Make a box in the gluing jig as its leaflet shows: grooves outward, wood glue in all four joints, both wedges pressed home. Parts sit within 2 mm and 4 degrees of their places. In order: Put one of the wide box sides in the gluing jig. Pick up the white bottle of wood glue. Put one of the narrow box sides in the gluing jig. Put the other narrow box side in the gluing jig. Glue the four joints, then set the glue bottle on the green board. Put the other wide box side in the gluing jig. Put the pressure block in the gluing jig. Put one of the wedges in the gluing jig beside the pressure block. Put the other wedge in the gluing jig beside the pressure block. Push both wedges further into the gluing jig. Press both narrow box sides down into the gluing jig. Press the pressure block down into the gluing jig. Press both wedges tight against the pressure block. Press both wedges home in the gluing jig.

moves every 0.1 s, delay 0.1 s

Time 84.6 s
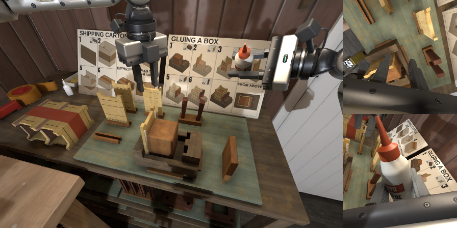C542 R541542345422527556525432569039e597575262 L484556339500600500575500566035e420504307 E514542

L499506520501483500500e507500503
L499507521501483500500
L499507521500483500500
L498509522500483500500
L498511523501482500500
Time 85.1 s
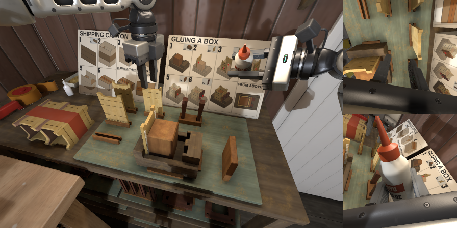C542 R541542345422527556525432569039e597575262 L484559349500600500552500585035e425506309 E514542

L499511523501483500500
L499509519500487500500
L499506513500490500500
L499503506
hold
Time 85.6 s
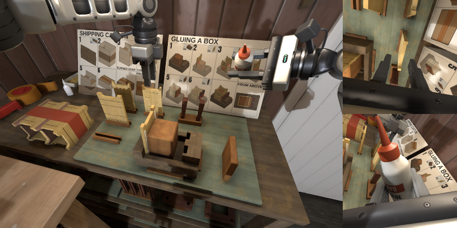C542 R541543345422527556525432569039e597575262 L483565361500600500524500597035e430509312 E514542

hold
L501505500
L501510501e500501500
L500514501
L501515500500500499500
